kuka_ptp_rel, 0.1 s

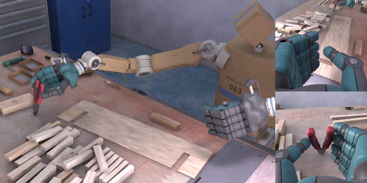R joints 49 60 64 -132 40 -87, 840 -636 115, 94 -18 -29, -19 -98 0, 54, tips 0 -41 180, 43 39 183, 14 39 183, -14 39 183, -43 39 183. L joints 65 42 96 87 -81 73, 677 106 232, 42 -82 -39, -89 -45 0, 9, tips 0 19 181, 43 -16 184, 14 -16 184, -14 -16 184, -43 -16 184. Torso joints 248. Camera 1590 529 886, -67 -55 -50, -65 76 3

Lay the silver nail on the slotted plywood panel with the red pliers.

R: PTP_REL {A1 -0.65, A2 0.29, A3 0.64, A4 0.10, A5 -0.09, A6 0.47}
R: GRIP(39.0)
L: GRIP(9.1)
